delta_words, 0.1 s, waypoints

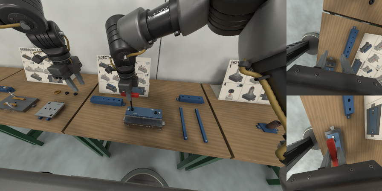R -66 345 329, 1 100 0, 14 0 99, 18. L -308 293 350, 0 100 0, 14 0 99, 40. Base. Camera 577, 0 72 70, 100 0 0

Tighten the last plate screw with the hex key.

R right 2 down 1 near 1 close 18 L right 1 tipaway 0 B500500500
